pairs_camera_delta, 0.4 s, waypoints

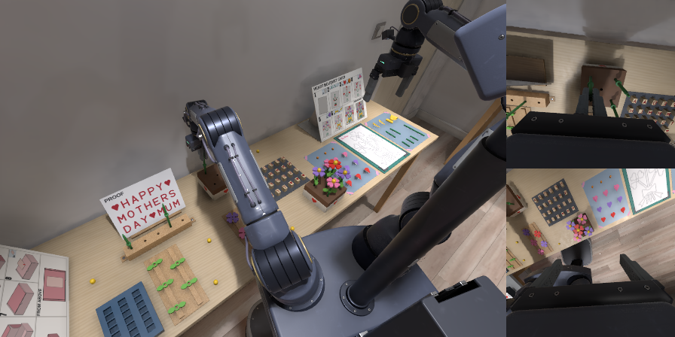R 400 -226 794, -4 69 72, 95 -19 24, 110. L -204 -49 1067, -5 69 72, 78 -43 46, 7. Base. Camera 924, 4 -69 -73

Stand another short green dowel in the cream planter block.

R: position x=+0 y=+0 z=+0 | L: position x=+0 y=+7 z=+8 grip=-7 | base forward=+0 left=+0 turn_left=+0.0
